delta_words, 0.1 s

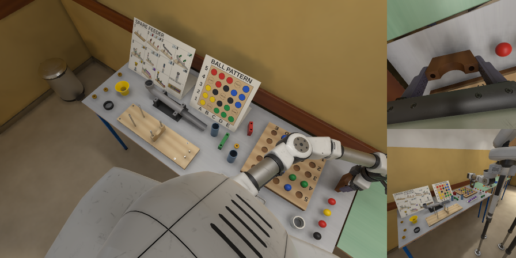R 677 939 218, -1 100 1, -67 0 -74, 90. Base. Camera 1770, -1 89 46, 100 1 0

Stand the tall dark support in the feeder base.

R left 26 up 40 away 9 ccw 5 close 10 B500500500
